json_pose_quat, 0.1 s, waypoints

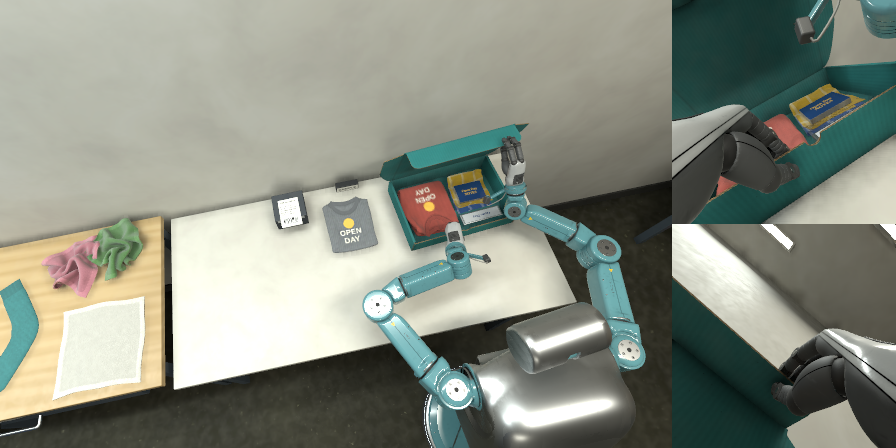R 809 -118 319, 97 7 25, -25 -2 97, 0, tips 17 48 120, 21 61 124, 3 60 126. L 639 38 58, 27 -31 -91, -96 -1 -29, 0, tips 16 -41 123, 19 -54 125, 5 -52 126. Base. Camera 170 503 1344, 43 -4 -90, -20 -98 -5
{"right": {"position": [0.809, -0.118, 0.319], "rotation": [0.537, 0.416, 0.450, 0.580], "gripper": 0.000, "thumb": [0.017, 0.048, 0.120], "index": [0.021, 0.061, 0.124], "middle": [0.003, 0.060, 0.126]}, "left": {"position": [0.639, 0.038, 0.058], "rotation": [0.009, 0.677, -0.705, 0.211], "gripper": 0.000, "thumb": [0.016, -0.041, 0.123], "index": [0.019, -0.054, 0.125], "middle": [0.005, -0.052, 0.126]}, "base": [0.000, 0.000, 0.000]}

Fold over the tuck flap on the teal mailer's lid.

{"right": {"position": [0.813, -0.119, 0.310], "rotation": [0.534, 0.420, 0.453, 0.577], "thumb": [0.017, 0.050, 0.120], "index": [0.021, 0.060, 0.124], "middle": [0.004, 0.056, 0.125]}, "left": {"position": [0.639, 0.040, 0.054], "rotation": [0.010, 0.679, -0.704, 0.206], "thumb": [0.012, -0.062, 0.114], "index": [0.020, -0.039, 0.118], "middle": [0.005, -0.040, 0.119]}}
